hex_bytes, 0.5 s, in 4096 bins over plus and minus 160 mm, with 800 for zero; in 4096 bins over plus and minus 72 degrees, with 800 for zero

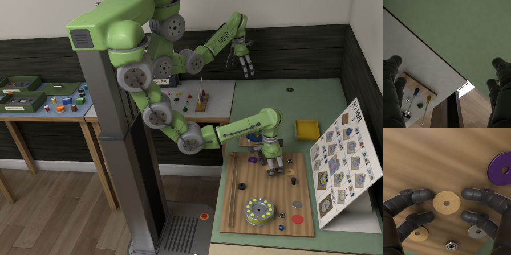R 203 1036 1111, 0 100 0, -25 0 97, 36, tips 19 -26 130, 18 26 130, -18 27 130, -18 -27 130. L 146 862 1670, 0 100 0, 54 0 -84, 126, tips 18 74 147, 18 -74 147, -18 -74 147, -18 74 147. Base. Camera 1041, -7 58 81, 99 12 0

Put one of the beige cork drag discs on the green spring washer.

800800800800800800D2980081A8008007AD8098007AA80A80085580B800800800800800800000800800800800800800800800800800800800800800800
